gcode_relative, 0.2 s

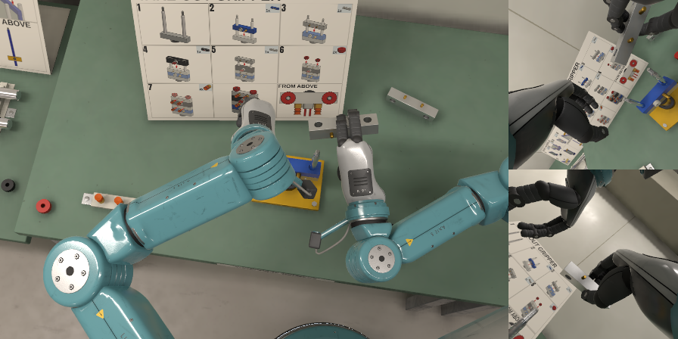R 495 -35 1100, 84 -20 -51, 53 6 85, 17, tips 15 31 124, 21 62 125, 4 62 125. L 515 130 1082, 11 26 -96, -94 35 -1, 40, tips 16 -19 124, 22 -75 126, 4 -75 125. Base. Camera 174 193 1960, 31 -7 -95, -20 -98 1

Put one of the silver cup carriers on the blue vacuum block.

T1 G91 G1 X1.3 Y23.0 Z-14.5 A0.9 B-6.7 C-2.9 S1.6
T2 G91 G1 X0.0 Y0.0 Z0.0 A0.0 B0.0 C0.0 S40.7
